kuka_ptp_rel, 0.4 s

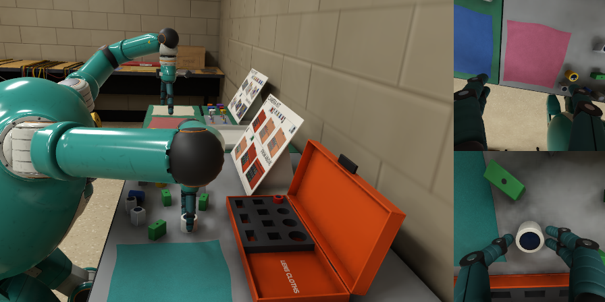R joints 116 69 -83 130 93 -80 4, 398 -139 35, -1 0 -100, 14 99 0, 52, tips 0 -35 146, 12 34 147, -12 34 147. L joints 127 102 -68 118 -63 105 -41, 401 328 231, -1 0 -100, 0 -100 0, 126, tips 0 75 145, 12 -74 147, -12 -74 147. Torso joints 337. Base. Camera 250 -939 518, 27 90 -34, 96 -27 5

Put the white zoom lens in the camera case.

R: GRIP(36.2)
R: SET_thumb({thumb_x 0.0, thumb_y 6.6, thumb_z 0.0})
R: SET_index({index_x 0.0, index_y -5.4, index_z 0.1})
R: SET_middle({middle_x 0.0, middle_y -5.4, middle_z 0.1})
